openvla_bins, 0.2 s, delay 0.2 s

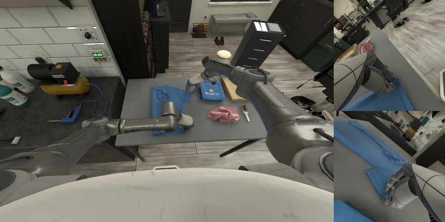R 192 -153 890, -6 54 84, -100 1 -8, 9, tips 16 34 135, 25 61 135, 6 57 135, -11 60 131. L 114 119 716, -3 54 84, -100 2 -5, 2, tips 17 -38 134, 25 -57 136, 7 -57 136, -11 -58 131. Base. Camera 684, 0 -54 -84

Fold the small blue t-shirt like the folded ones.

127 128 129 128 128 128 1 129 131 128 128 125 128 128 128 128 128 126 128 128 128 128 128 128 128 0 128 124 126 127 130 127 127 129 127 128 129 128 128 128 128
